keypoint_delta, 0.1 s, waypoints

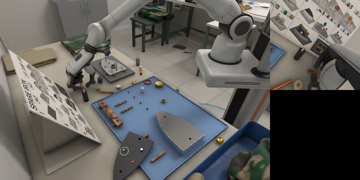R -273 539 712, 0 100 0, -85 0 -52, 9, tips 25 44 155, 25 87 157, 9 62 105, -14 57 94, -30 55 84. Base. Camera 551, -1 61 79, 100 2 0

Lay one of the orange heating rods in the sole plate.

R501509501495500496502500500t500501499i500500499m500500501r500500500l501500500
